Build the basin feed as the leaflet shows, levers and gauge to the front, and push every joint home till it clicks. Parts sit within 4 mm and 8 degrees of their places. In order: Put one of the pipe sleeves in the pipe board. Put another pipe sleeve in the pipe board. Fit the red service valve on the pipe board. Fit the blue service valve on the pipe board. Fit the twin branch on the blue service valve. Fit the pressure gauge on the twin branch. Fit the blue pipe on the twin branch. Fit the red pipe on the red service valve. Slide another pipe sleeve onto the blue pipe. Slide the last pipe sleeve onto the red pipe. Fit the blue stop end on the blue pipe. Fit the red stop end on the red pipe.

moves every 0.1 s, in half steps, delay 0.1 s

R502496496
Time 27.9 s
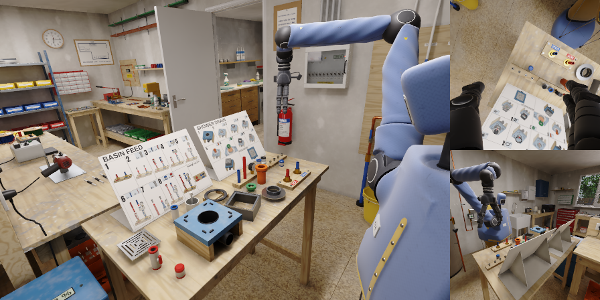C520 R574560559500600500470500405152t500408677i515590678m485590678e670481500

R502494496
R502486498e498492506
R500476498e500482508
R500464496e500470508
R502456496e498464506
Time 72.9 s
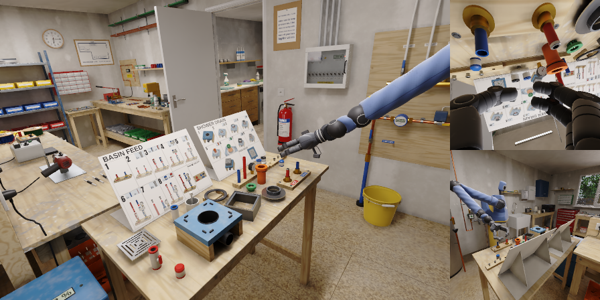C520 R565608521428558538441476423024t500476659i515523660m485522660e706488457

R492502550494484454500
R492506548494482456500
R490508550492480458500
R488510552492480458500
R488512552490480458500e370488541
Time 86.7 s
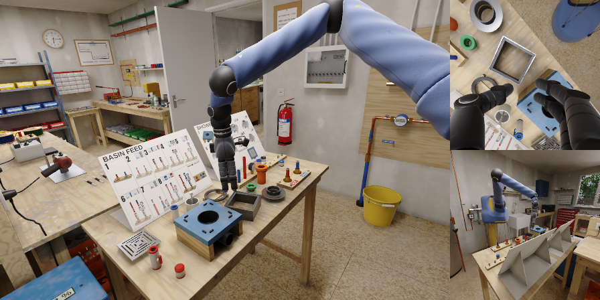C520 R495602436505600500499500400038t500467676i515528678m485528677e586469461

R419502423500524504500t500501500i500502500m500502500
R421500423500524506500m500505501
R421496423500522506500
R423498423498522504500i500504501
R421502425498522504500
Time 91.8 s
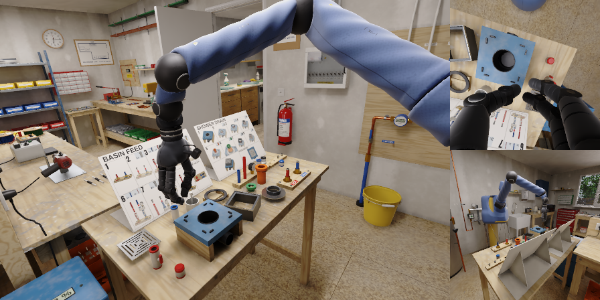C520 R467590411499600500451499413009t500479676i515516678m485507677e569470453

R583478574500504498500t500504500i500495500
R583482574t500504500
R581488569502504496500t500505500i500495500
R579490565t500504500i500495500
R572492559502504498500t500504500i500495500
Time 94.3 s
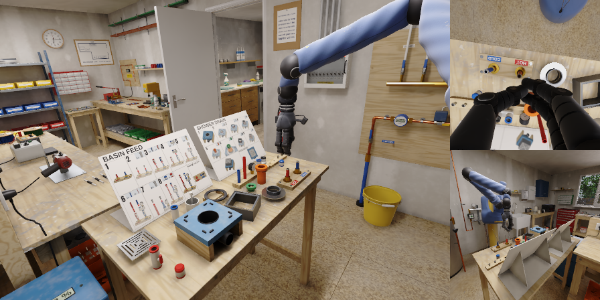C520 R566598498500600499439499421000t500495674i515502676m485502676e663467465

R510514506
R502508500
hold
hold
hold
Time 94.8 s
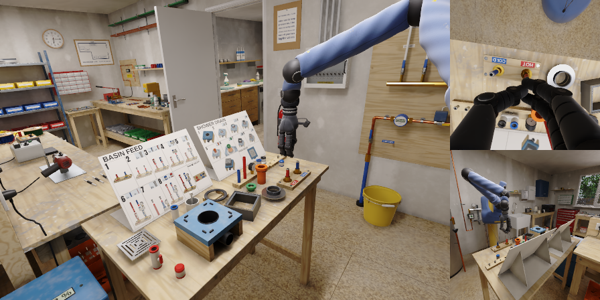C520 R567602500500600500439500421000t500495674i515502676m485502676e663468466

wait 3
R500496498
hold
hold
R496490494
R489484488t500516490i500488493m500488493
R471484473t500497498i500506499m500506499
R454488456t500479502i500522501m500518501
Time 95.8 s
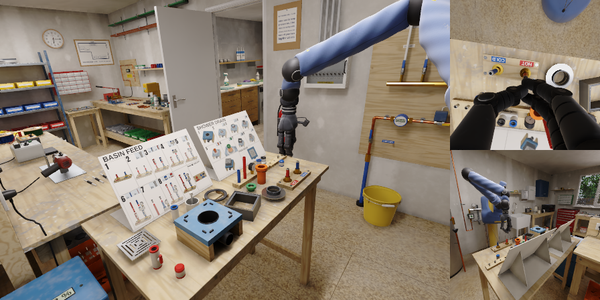C520 R565600499500600500439500421000t500494674i515503676m485503676e661468466

R439492439500498500500t500477503i500520502m500526503
R429494429t500478504i500523503m500523503
R423496425500498500500
R419500423498496502500
R419504425498496502500
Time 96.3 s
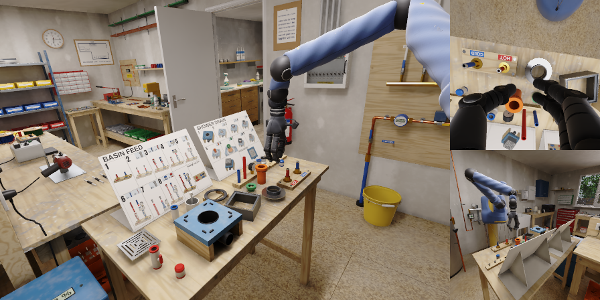C520 R547598482500600501440501420036t500470677i515528678m485529678e648472471

R421506429500496500500
R423506429500496500500
R421502427
R425498427498496502500
R427496431e420526509
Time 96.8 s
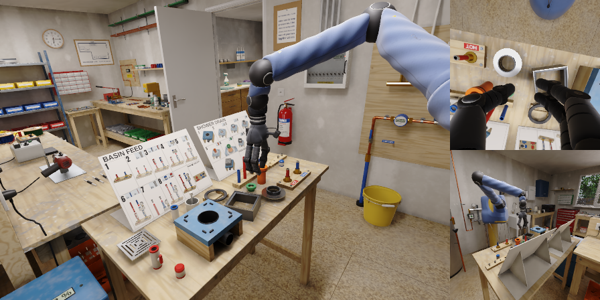C520 R525600463500600500443500418038t500469677i515530678m485530678e627480476

R433496439500496502500e424526507
R440498443e431542511
R446500448500496502500e438536507
R448502450
R448500448498496500500
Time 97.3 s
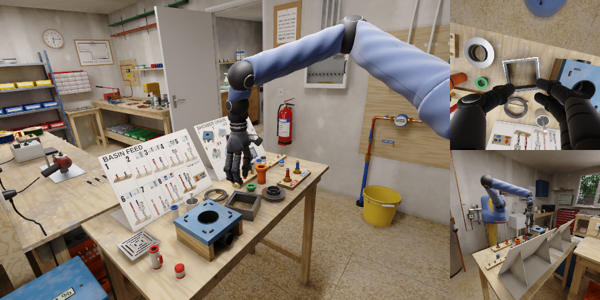C520 R508601447500600501446500416038t500469677i515530678m485530678e607485476

R448502446
R448502448500498502500e437508485
R448504450500498502500
R446506448498496502500
R438502441
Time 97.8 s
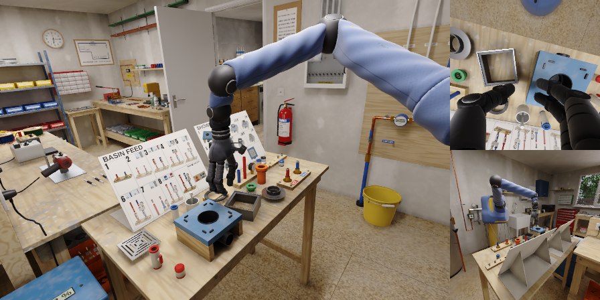C520 R493602434501600500448501415038t500469677i515530678m485530678e588482469

R433502435500496502500
R425502431500496502500
R421504429500496502500
R423506429498496504500
R427510431498496504500
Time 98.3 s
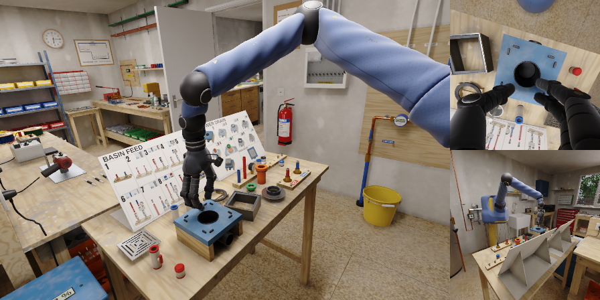C520 R473605416501600501451501413038t500469677i515530678m485530678e565475453

R429510433
R425508431500496502500
R423512431
R425518431
R436522443498498502500
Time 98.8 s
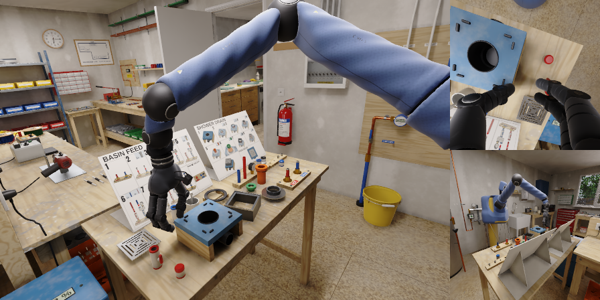C520 R453609397501600501453501412038t500469677i515530678m485530678e543475434

R448522456
R469522475
R489518488
R498508496
R502500498
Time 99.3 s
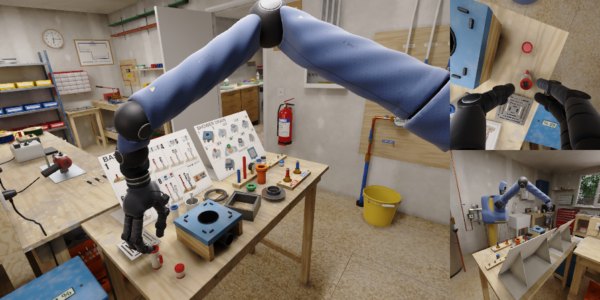C520 R443616389501600500454500411038t500469677i515530678m485530678e535478427

hold
hold
R502496498
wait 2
R504496500
hold
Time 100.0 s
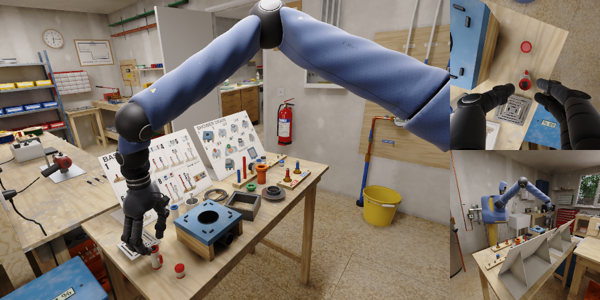C520 R443616389500600500454500411038t500469677i515530678m485530678e535478428

hold
hold
R504510498502498502500
R508526496
R506530496
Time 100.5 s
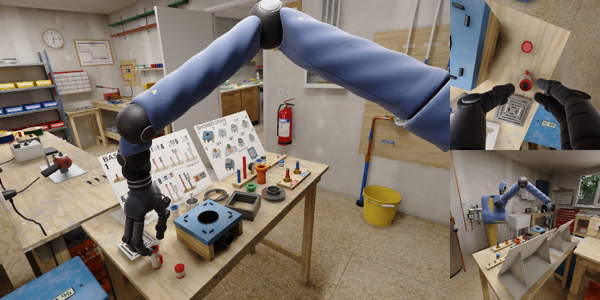C520 R443619389499600500455500411038t500469677i515530678m485530678e534479428

R502524498
R502512498
hold
hold
hold
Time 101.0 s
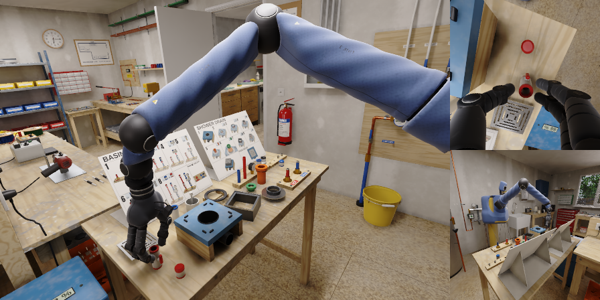C520 R443622389499600500455500411038t500469677i515530678m485530678e533481428

R502498498t500505500i500496500m500496500
Rt500506500i500495500m500495500
R502498500i500495500
Rt500506500i500495500m500495500
Rt500506500i500495500m500495500
Rt500506500i500495500m500495500
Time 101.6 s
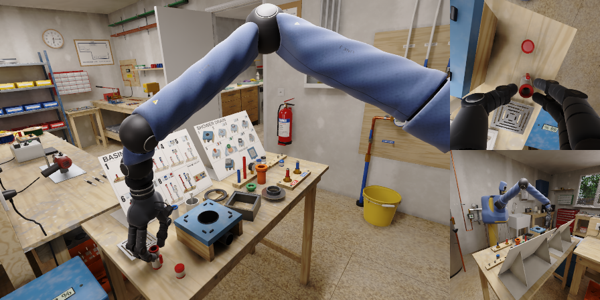C520 R443623389499600500455500411025t500476677i515524678m485524678e533481428

Rt500506500i500495500m500495500
Rt500501500i500495500m500495500
Rt500506497i500496498m500496498
Rt500518492i500487495m500488495
Rt500529485i500480491m500481491
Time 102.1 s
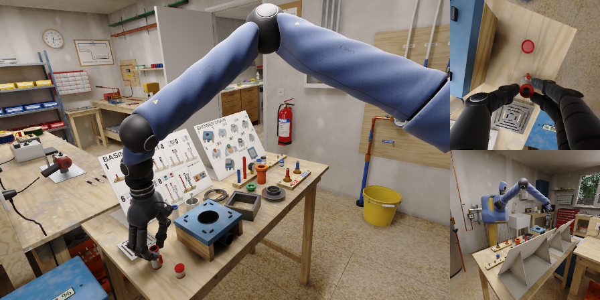C520 R443623389499600500455500411018t500480677i515520678m485520678e533482428

Rt500530485i500479491m500478491
Rt500528486i500478491m500477491
hold
Rt500526487
Rm500477490
hold
R502494498
R504478498
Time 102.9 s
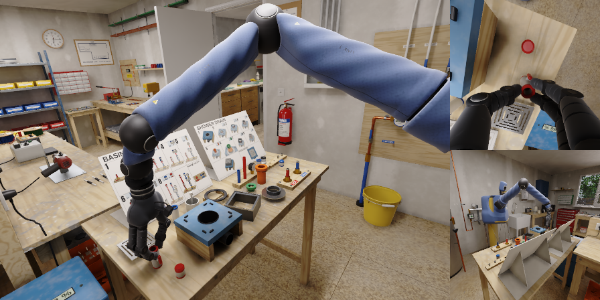C520 R443623389499600500455500411013t500483675i515519677m485520677e533481428

R506458498
R508440504
R512430510500502500500
R521428519
R531432525
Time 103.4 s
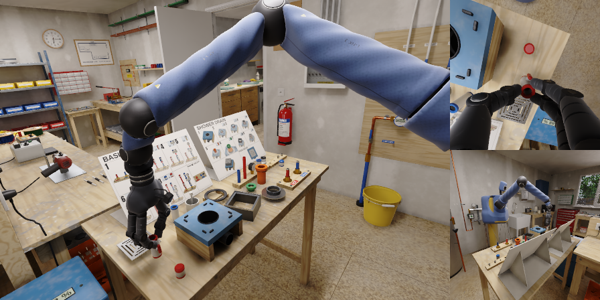C520 R445610391499600500454500411013t500483675i515519677m485520677e541474431

R537436530
R541440534500502498500
R552448544
R562454555502502498500e560494551
R571462561502504498500e568500559
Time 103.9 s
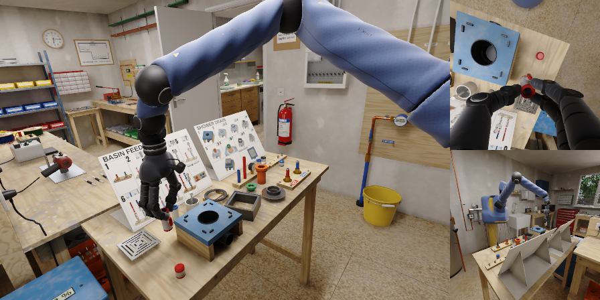C520 R456595401499600500453499412013t500483675i515519677m485520677e557468441

R577466563
R581468565500502498500
R583470568500504498500
R581476569502504498500
R579482567502504498500
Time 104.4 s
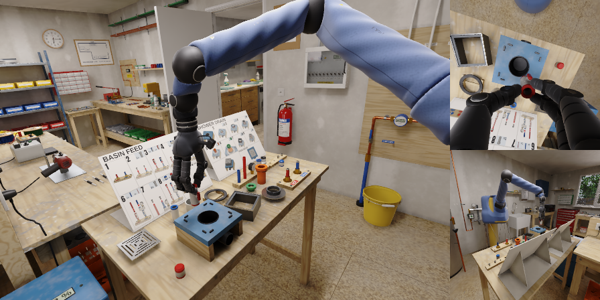C520 R477587419499600499450499413013t500483675i515519677m485520677e580470459

R577490565
R579494563502502498500
R575498561502504498500
R570500557e565520531
R568500555e564482507
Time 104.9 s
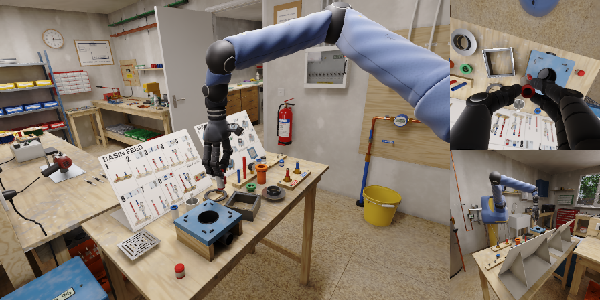C520 R497586437498600499448499415013t500483675i515519677m485520677e602479472

R570496557502504498500e569446483
R574492559e573432471
R577494567502504498500e575456483
R579500575e576488501
R583508578500504500500m500476490e578504507
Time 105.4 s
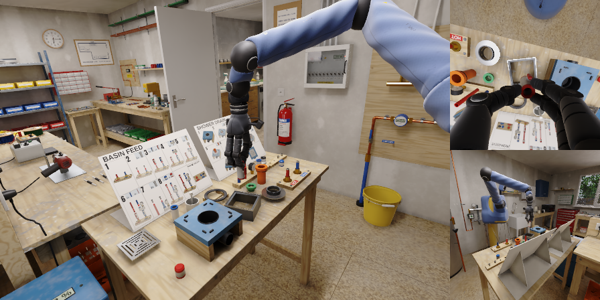C520 R516586454499600500446500416013t500483675i515519677m485520677e624467468

R585510574
R587508568502504498500
R587508566
R585510568502502498500
R585512570502502500500
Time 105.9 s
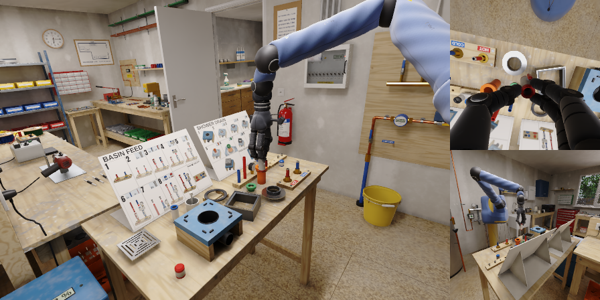C520 R538589474499600500443500418013t500483675i515519677m485520677e646467468

R583516570502504500500
R583520568
R577522561
R570520555500502498500
R558518546e528516505
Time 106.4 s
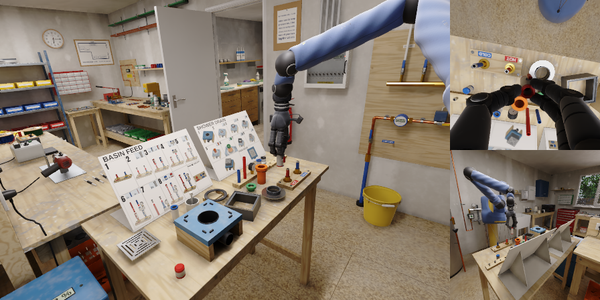C520 R560595492499600500442499419013t500483675i515519677m485520677e661466465

R544518538502502500500e524522509
R527520523t500525488i500478490m500476489
R514518511
hold
R500500498
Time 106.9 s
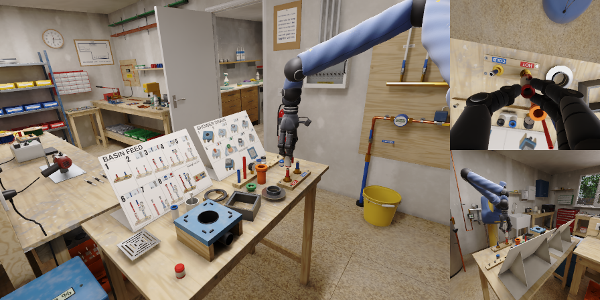C520 R568601500499600500441500419013t500483675i515518677m485519677e665469466

R500496498
hold
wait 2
R500498498
R498498496
hold
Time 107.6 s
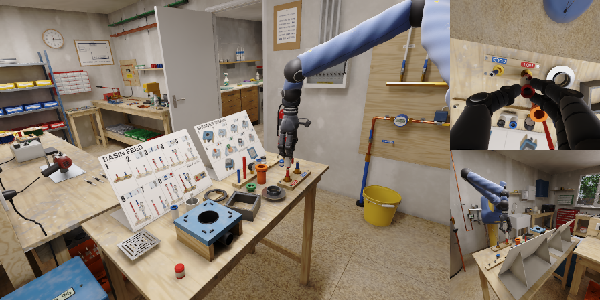C520 R568601500499600500441500419013t500483675i515518677m485519677e664469466

hold
hold
R502496500496490500500
R502496502494482502500
R500498504492478502500
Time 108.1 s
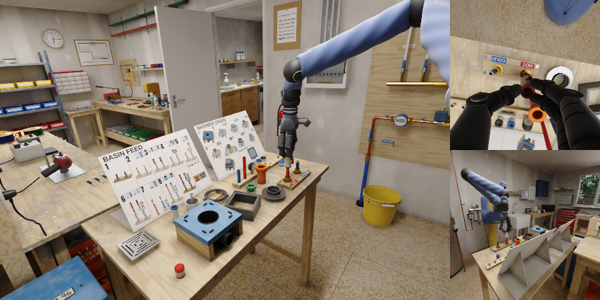C520 R568601500499600498447498416013t500483675i515518677m485519677e664469466

R500498502492480502500
R498498500496488502500
hold
hold
hold
R502498498
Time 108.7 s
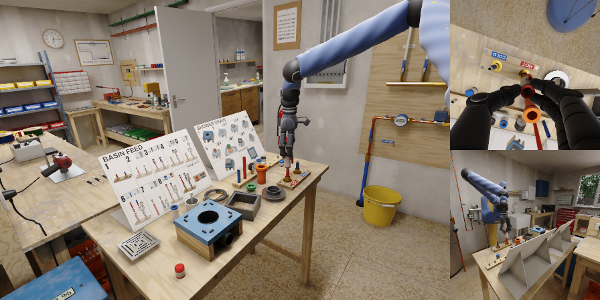C520 R567601500499600494455494411013t500483675i515518677m485519677e663469466

R502500496500498500500
R502500496
R502502498500498500500
R500504500
R500504500
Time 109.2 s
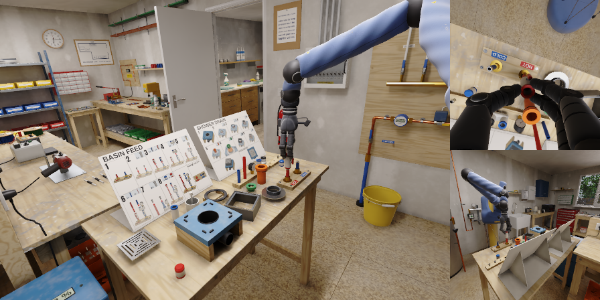C520 R567603500499600494456494410013t500483675i515518677m485519677e663470466

R500506498
R502508496
R502508496
R502508496
R502508496
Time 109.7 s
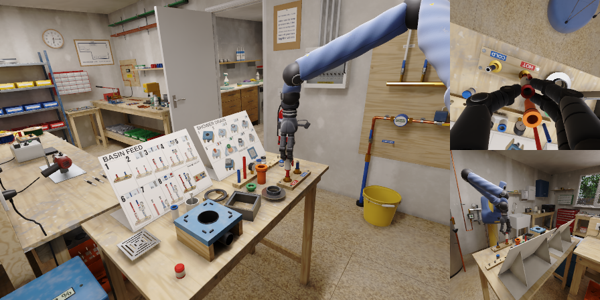C520 R568605500499600494456494410013t500483675i515518677m485519677e663471467

R502508498
R500506498
R500508496
R500510496
R500510498
